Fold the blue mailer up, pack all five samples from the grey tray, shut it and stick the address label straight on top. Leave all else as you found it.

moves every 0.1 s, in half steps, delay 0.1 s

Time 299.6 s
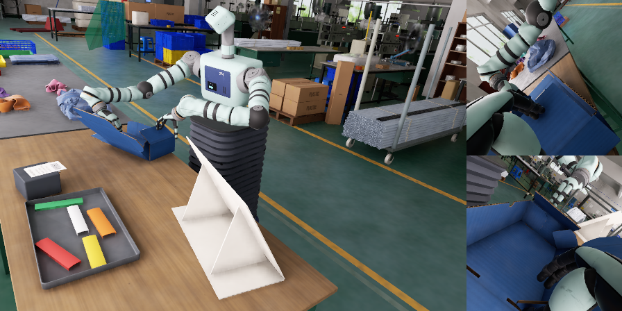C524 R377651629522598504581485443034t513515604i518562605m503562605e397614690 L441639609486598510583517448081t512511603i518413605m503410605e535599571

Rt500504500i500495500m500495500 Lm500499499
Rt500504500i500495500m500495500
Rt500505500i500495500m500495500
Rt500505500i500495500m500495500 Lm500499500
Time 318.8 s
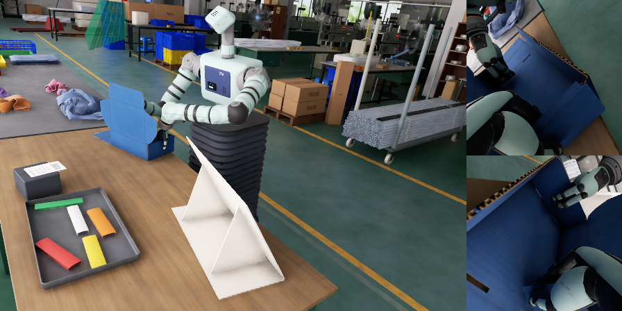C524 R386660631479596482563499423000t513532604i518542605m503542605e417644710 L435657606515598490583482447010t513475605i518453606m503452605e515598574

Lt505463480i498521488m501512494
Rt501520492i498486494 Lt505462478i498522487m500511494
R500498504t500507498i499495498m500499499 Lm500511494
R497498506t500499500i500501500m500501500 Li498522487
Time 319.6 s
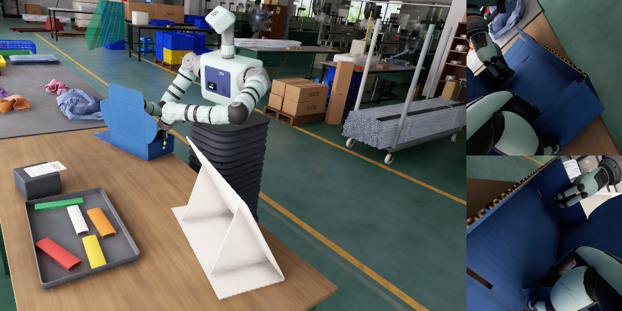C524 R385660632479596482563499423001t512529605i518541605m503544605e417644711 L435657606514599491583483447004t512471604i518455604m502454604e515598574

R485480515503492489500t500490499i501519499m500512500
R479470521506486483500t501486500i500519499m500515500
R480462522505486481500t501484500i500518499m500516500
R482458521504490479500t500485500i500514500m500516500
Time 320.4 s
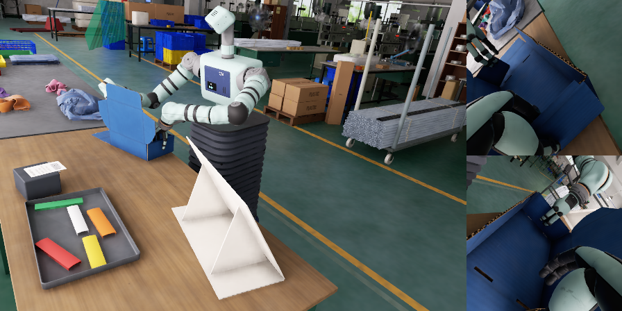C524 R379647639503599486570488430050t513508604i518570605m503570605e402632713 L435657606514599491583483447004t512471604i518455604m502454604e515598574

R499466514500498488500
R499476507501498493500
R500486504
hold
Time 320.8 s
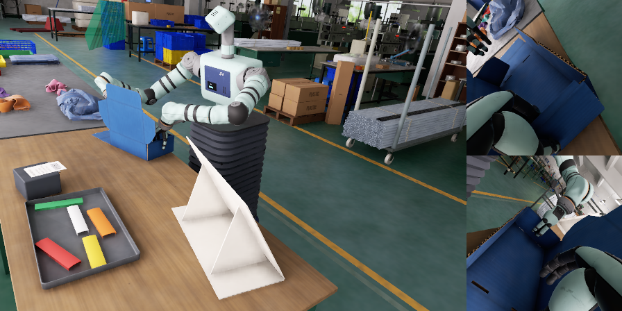C524 R378640642512598487569483430050t513508604i518571605m503570605e397628714 L435657606514599491583483447004t512471604i518455604m502454604e515598574

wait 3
R502498499 Lm502512493
hold
R503498501
hold
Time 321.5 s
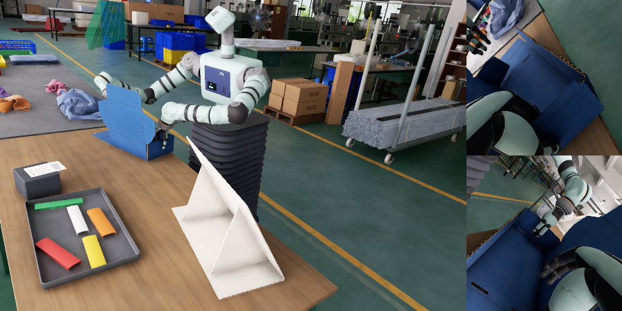C524 R378640642512598488569483430050t513508604i518571605m503570605e397628714 L435657606514599491583483447004t512471604i518455604m501454604e515598574

hold
R491496512500506500500t500504500i500497500m501497500 L499498494500504500500
R478496526500510500500t500510500i500491500m501492500 L497496486500510500500
R469494538500514500500t500513500i500488500m500488500 L492496482500516500500
R462492547499516498500t500512500i500488500m500488500 L488496479499520498500
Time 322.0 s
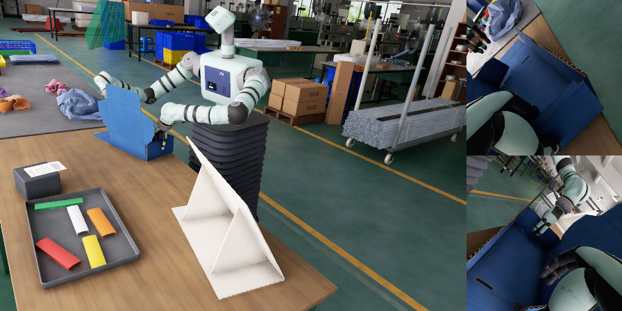C524 R376640645512598487567483427044t513511604i518568605m504568605e397628717 L435657605514599490581483444004t512471604i518455604m501454604e515598574

R469494552500518500500t500510500i500488500m500488500e501506534 L489496476499520498500
R482496549500522500500t500509500i500490500 L491496475498520501500
R499500544500522500500t500508500i500495500 L489496476498522501500
R516504541500522500500t500503500i500496500m500496500 L487498477500522500500
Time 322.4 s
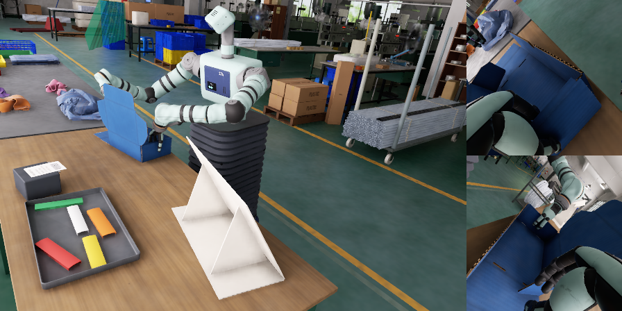C524 R369639655510598485555482418017t513524604i518553605m504554605e397630726 L432657599513599488571483432003t513471604i517455604m501455604e512597575

R527506540500522500500t500501500i500499500m500499500 L487498477500520500500
R530508538500520500500t500505498i500494498m500497499 L487496477498520501500t503464478m503511494
R529508536502520499500t500501500i500499500m500499500e537528537 L488498479498522501500
R529508536502522499500t500505499i500497499m500498499e539528533 L487498480498522501500
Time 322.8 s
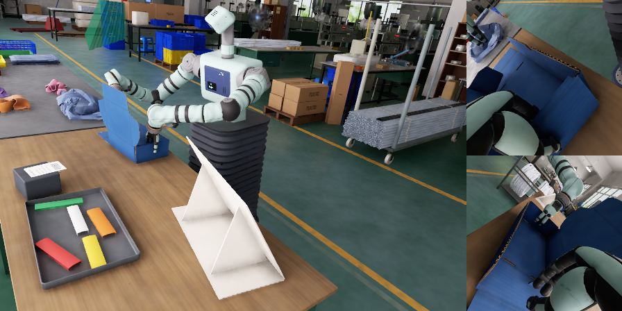C524 R373641664507598483541482410009t513528604i518549605m504550605e404636737 L428657594510599487559483421003t513471604i517455604m501456603e506596577

R530512533502522499500t501510497i499494498m500496499e543528531 L485498481498520501500
R530520529502520499500t500499500i500502500m500501500 L486498483500520500500
R532530521504520500500t500497501m500501501 L486496483500520500500
R536540514505520502500 L486496483498522501500
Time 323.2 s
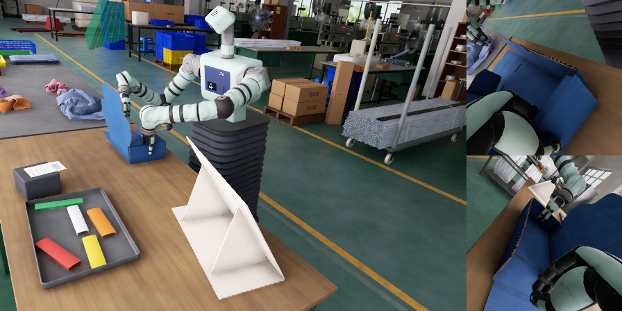C524 R379645672504599483525483405000t513535602i517545604m504547604e414642744 L424657589508599486546484413003t514471604i517455604m501456603e500595580

R531548510505518502500i500502501 L484498484497522499500
R523550508507514501500e553528493 L485498485497520499500
R511542503 L490498490498516501500
R501530497503500501500 L493498492498512501500t501464479i499524486
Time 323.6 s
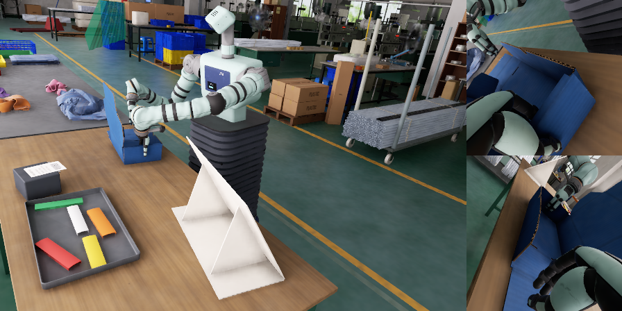C524 R385656674502599487511487401007t513530604i518550605m504550606e426649746 L420657585506599485531484406003t514471604i517454605m501456603e491594586

R500514496
hold
hold
hold
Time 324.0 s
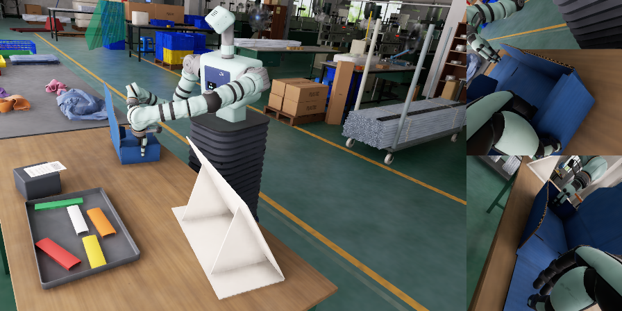C524 R385660674501599489511489401007t513530604i518550605m504550606e429650745 L419657584504599484526483405003t514471604i517454604m501457603e488593589

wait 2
L504498500
Lt500464478m503511493
hold
L505498502
Lt500464479m501509495
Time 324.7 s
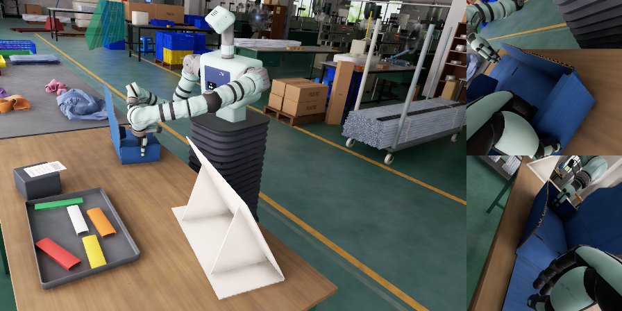C524 R385660674501599489511489401007t513530604i518550605m504550606e429650745 L419657584504599484527483405003t514471604i517454604m503456603e488593589

R496496497502496499500
R483496491502492499500
R471496484501488502500 L503498501
R463496479501484502500
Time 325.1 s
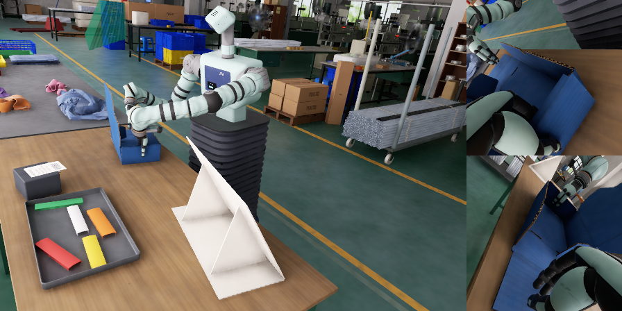C524 R382660672502599489516489402007t513530604i518550605m504550606e426649744 L419657584504599484527483405003t513471604i517454604m502456603e488593588

R458494478501482502500e452480463
R457496476501482502500e453480457
R459500475500484500500e457480460
R461504476498488501500e466482460
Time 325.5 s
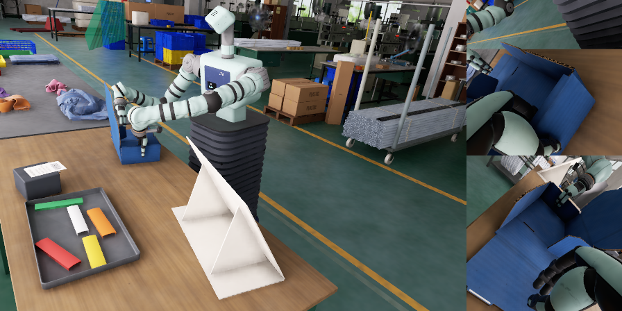C524 R372660667504599491529490405007t513530604i518550605m504550606e415645737 L419657584504599484527483405003t513471604i517454604m502456603e488593588

R469508481498494501500 Lt499464479m502510494
R485514490498498501500
R495512496
Lm501509495
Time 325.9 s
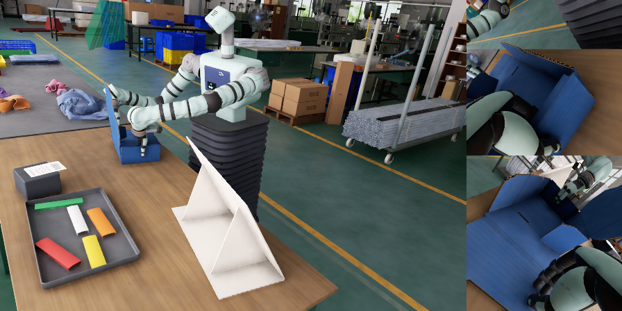C524 R367662664504599489533489406007t514530604i518550605m504550606e410642731 L419657584504599484527483405003t513471604i517454604m504456604e488593588

Rt498498501
hold
Rt497498501 Lm499508496
R509508504500502500500t497497501
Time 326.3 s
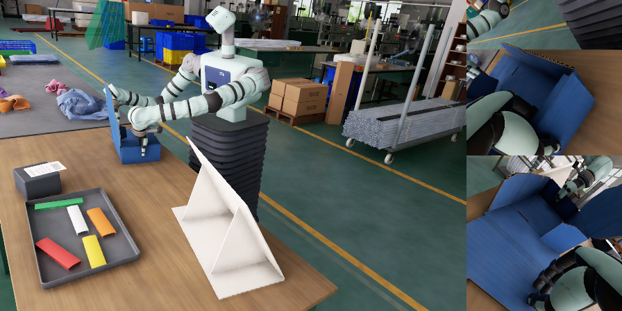C524 R366662664504599490533489406007t514530604i518550605m504550606e410642730 L420657584504599484527483405004t513471604i517454604m505455604e488593588

R518508511500506500500
R529508518500510500500t498497501 Lt499464479m501509495
R541506523499514498500t502495502
R547506526499514498500t504494502
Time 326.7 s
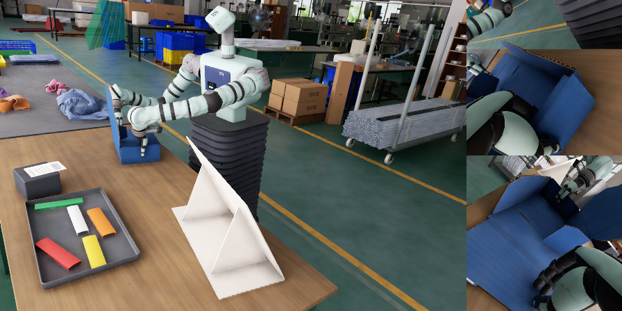C524 R370662666503599490528489405004t508533603i518550605m504550606e413644733 L419657584504599484527483405003t512471604i517455604m504455604e488593588

R547508526499514498500t504493502e553526525 Lm499508496
R549508525499516498500t505493502
R549508523501516497500t506491502
R543510519502514499500 Lm500510495
